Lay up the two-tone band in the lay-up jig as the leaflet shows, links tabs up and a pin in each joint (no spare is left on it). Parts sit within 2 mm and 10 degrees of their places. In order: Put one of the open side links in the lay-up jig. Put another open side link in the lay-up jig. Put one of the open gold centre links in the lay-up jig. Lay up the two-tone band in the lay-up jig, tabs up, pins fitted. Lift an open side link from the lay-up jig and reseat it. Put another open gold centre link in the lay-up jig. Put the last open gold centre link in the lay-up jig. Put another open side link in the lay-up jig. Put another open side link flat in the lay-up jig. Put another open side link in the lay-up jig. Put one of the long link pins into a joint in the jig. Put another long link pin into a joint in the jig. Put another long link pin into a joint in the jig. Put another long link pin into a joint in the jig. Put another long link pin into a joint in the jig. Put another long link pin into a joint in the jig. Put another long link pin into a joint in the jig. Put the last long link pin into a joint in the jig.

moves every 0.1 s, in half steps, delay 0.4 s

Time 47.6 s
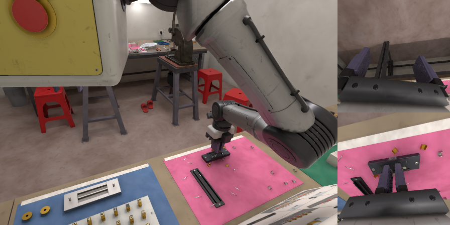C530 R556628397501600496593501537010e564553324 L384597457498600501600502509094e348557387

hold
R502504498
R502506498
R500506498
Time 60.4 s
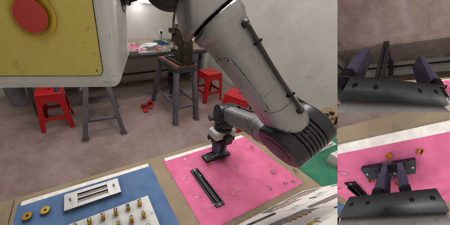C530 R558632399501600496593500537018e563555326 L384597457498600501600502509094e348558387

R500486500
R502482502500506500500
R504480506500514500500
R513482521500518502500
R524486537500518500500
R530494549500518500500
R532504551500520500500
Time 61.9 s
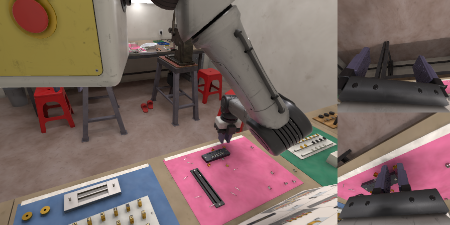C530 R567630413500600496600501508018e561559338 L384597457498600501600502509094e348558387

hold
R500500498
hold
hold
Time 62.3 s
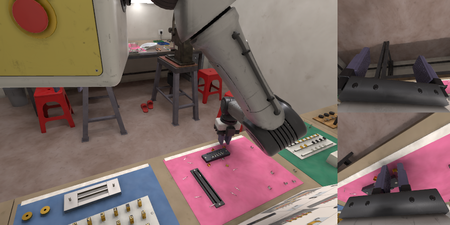C530 R567632413500600496600501504018e560560339 L384597457498600501600502509094e348558387

R500506500
R500510500
R500512500
R500510500
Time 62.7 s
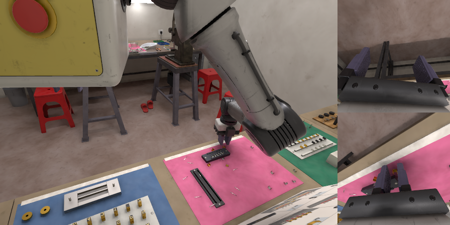C530 R567632413500600496600501505018e560560339 L384597457498600501600502509094e348558387

R500506500
R500504500
hold
hold
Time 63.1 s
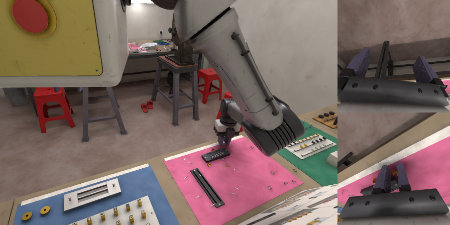C530 R567634413500600496600501505018e559561339 L384597457498600501600502509094e348558387

R500500500500502500497
hold
hold
R500500500500500500497
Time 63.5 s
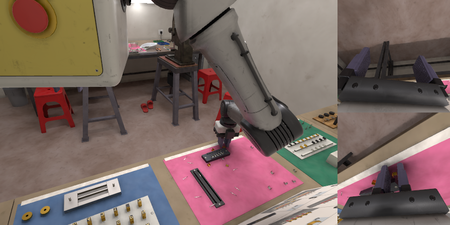C530 R567635413500600496600501505018e559561340 L384597457498600501600502509094e348558387

hold
R500500500500500500497
hold
R500500500500500500497
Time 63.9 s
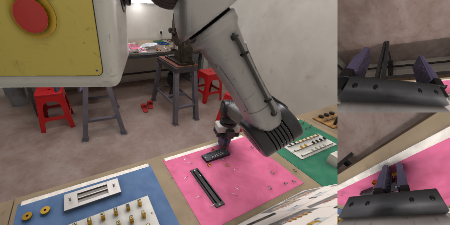C530 R567635413500600496600501504013e559561339 L384597457498600501600502509094e348558387

hold
hold
hold
hold
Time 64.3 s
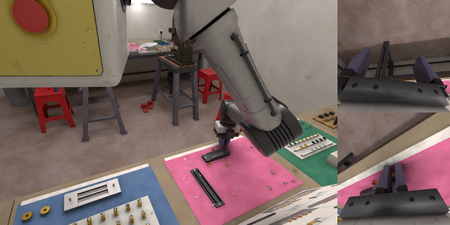C530 R567635413500600496600501504010e559561339 L384597457498600501600502509094e348558387

R500484502e500500494
R500470502500498500500
R498468498500490500500
R496474492500482500500
R483476477500478500500
R470480457500476500500
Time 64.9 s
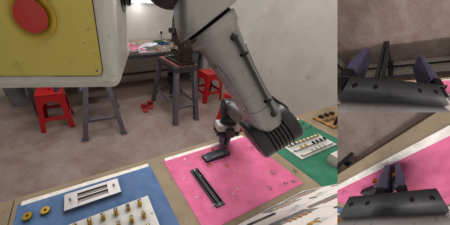C530 R567633413499600496600501504010e559561339 L384597457498600501600502509094e348558387

R462490448500476500500
R464500450500476500500
R475508467500478500500
R487510485500480500500
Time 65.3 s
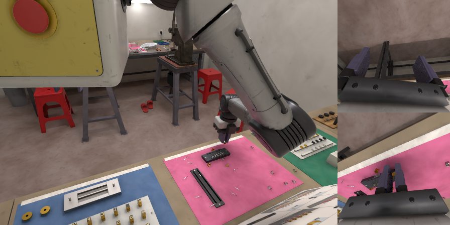C530 R565627410500600496599500517010e562558336 L384597458498600501600502509094e348558387

R496510496500488500500
R500510498
R500508498
R500506500
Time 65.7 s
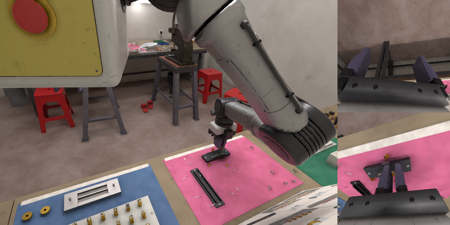C530 R559627402501600496594500534010e564555327 L384597457498600501600502509094e348558387

hold
hold
hold
R500502498
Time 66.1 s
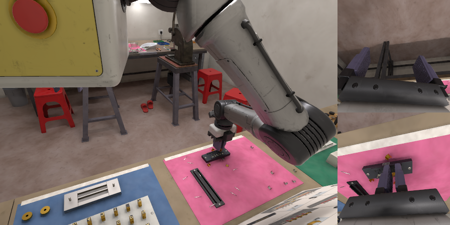C530 R559629401501600496593500537010e564555327 L384597457498600501600502509094e348558387

R500504498
R500506500
R500506500
R500506500
hold
R500502502
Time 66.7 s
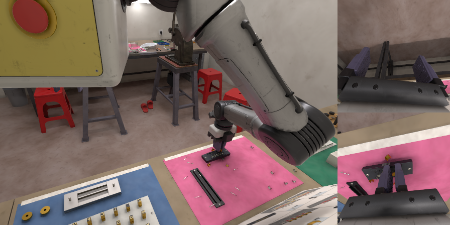C530 R559630401501600496593500537010e564555327 L384597457498600501600502509094e348558387

R502502502
hold
hold
hold
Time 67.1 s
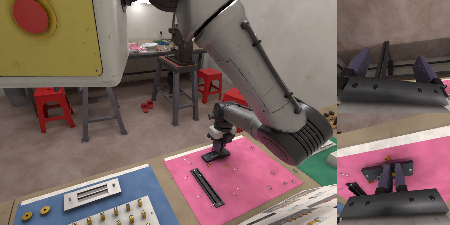C530 R559631401501600496593500537010e563555327 L384597457498600501600502509094e348558387

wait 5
R500500498
hold
hold
hold
hold
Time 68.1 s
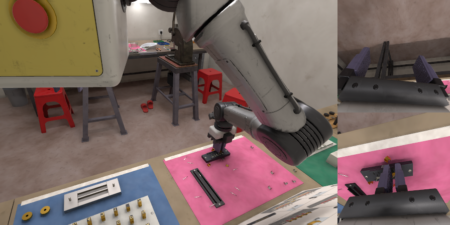C530 R559631401501600496593500537010e563555328 L384597457498600501600502509094e348558387

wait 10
R500502500
hold
hold
hold
hold
hold
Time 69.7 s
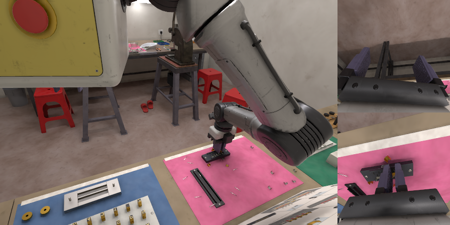C530 R559632401501600496593500537010e563555327 L384597457498600501600502509094e348558387

R500500502
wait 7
R500500500500498500508
hold
R500500500500500500500
hold
hold
hold
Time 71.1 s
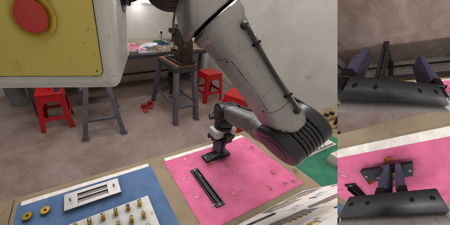C530 R559632401501600496593500537010e563555328 L384597457498600501600502509094e348558387

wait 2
R500494500
R500486500500498500503
R500484500500490500500
R498486502500478500500
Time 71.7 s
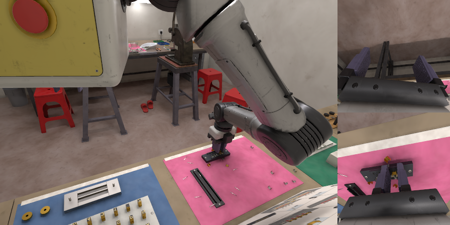C530 R559632401501600496593500537018e563555328 L384597457498600501600502509094e348558387

R490484506500472500500
R483482515500470500503
R475492521500468500497
R471502525500468500500
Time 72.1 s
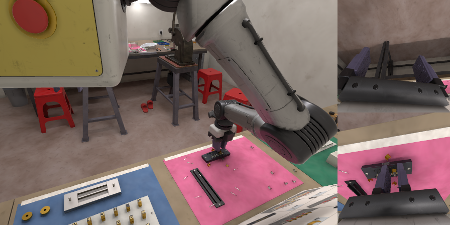C530 R559629401502600496591500542018e565554328 L384597457498600501600502509094e348558387

R475514519500468500500
R481520513500470502500
R490518506500472502500
R498512502500474500500
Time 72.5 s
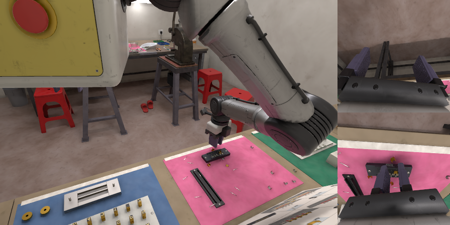C530 R555627406503600497579500562021e568552331 L384597457498600501600502509094e348558387

R500510500500484500500
R500510500
R498508500500500500503
R500506500
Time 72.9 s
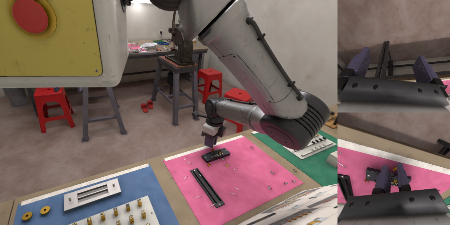C530 R552630409503600497563500577018e568553336 L384597457498600501600502509094e348558387

hold
R500500500500500500497
R500500500
hold
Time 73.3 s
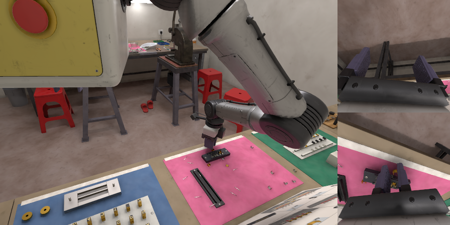C530 R552632409503600498559500580019e568553337 L384597457498600501600502509094e348558387

hold
hold
hold
hold
R500504500
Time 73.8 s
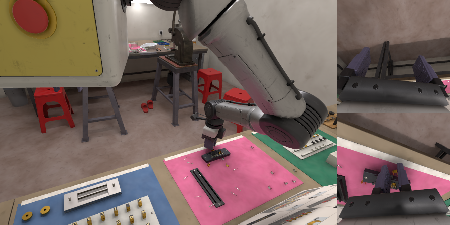C530 R552632409503600498559500580018e568553337 L384597457498600501600502509094e348558387

R500510500500500500503
R500512500
R500510500
R500506500
R500504500500500500497
hold
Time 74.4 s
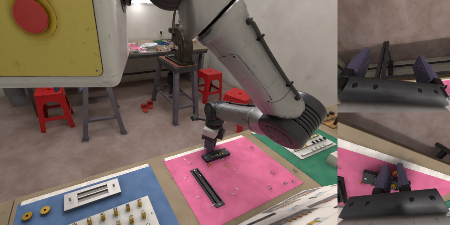C530 R552634409503600498559500580018e567553337 L384597457498600501600502509094e348558387

hold
hold
R498500500500500500508
R498500500500500500497
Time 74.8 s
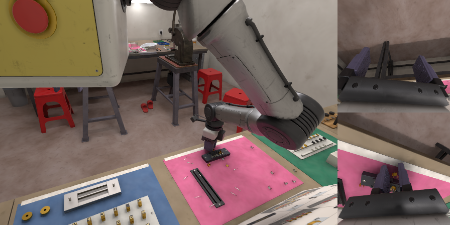C530 R552635409503600498560500580021e567554338 L384597457498600501600502509094e348558387

hold
hold
hold
R500500500500500500497
